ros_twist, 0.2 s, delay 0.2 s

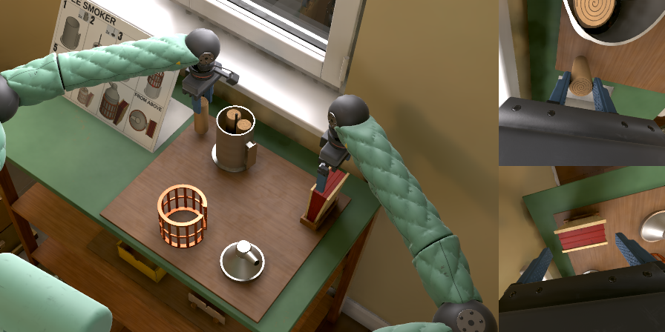R 776 -344 984, 0 0 -100, -96 27 0, 109. L 907 46 921, 0 0 -100, -97 26 0, 38. Camera -221 -411 2320, 57 16 -81, 33 -94 5

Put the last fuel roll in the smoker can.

right_twist: {linear: {x: 0.000, y: 0.000, z: 0.000}, angular: {x: 0.00, y: 0.00, z: 0.00}}
right_gripper: {position: 0.109}
left_twist: {linear: {x: -0.004, y: -0.020, z: 0.160}, angular: {x: 0.00, y: 0.02, z: 0.20}}
left_gripper: {position: 0.033}
